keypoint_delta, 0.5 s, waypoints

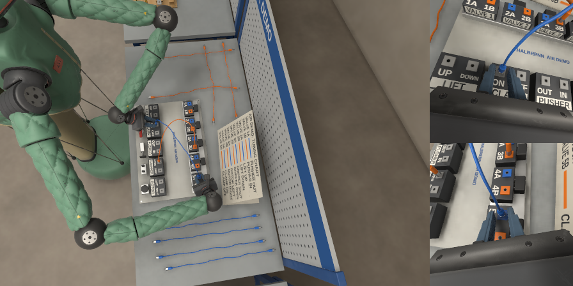R 3 1369 272, -29 70 66, 92 0 40, 24. L -252 1367 567, 71 70 11, 15 0 -99, 24. Base. Camera 2295, 6 95 32, 100 -6 0

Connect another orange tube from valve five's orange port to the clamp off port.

R530403455507518480506518481 L440404492481517496481517496 B500500500
